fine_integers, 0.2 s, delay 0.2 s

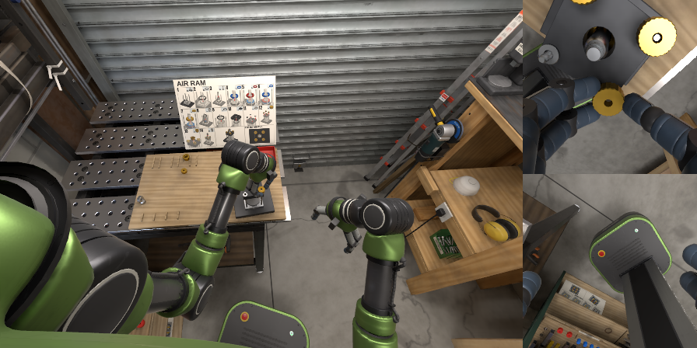R 399 -103 188, 0 -1 -100, -50 -87 0, 110, tips 0 -64 146, 12 63 147, -12 63 147. L 491 137 162, -3 0 -100, 83 -56 -2, 16, tips 0 18 144, 12 -16 146, -12 -14 146. Base. Camera 100 21 860, 53 16 -83, 29 -96 0
39875,-10283,18825,30299,-8086,59,10974,0,-6391,14561,1152,6288,14670,-1151,6298,14705,49072,13745,16240,-27650,-14637,394,1577,0,1792,14421,1151,-1590,14647,-1152,-1399,14644,0,0,0

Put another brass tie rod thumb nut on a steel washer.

39943,-10305,18811,30292,-8085,59,10997,0,-6391,14579,1152,6224,14743,-1151,6311,14705,49117,13732,16260,-27649,-14633,417,2095,0,2135,14451,1151,-1854,14656,-1151,-1750,14633,-7,-2,0
